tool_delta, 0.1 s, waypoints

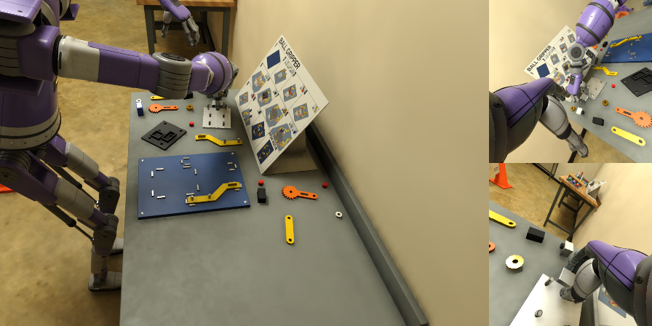R -31 712 1036, 0 100 0, -5 0 100, 35, tips 15 20 124, 24 70 126, 6 70 125, -10 40 66. L -184 517 1120, 0 100 0, -92 0 39, 96, tips 15 12 123, 21 -106 124, 4 -106 125, -13 -107 122. Base. Camera 1575, 7 70 71, 100 -10 0

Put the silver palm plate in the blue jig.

R499500501500500500493t500506500i500499500m501499500r500500500 L500500500499500499500 B501500500
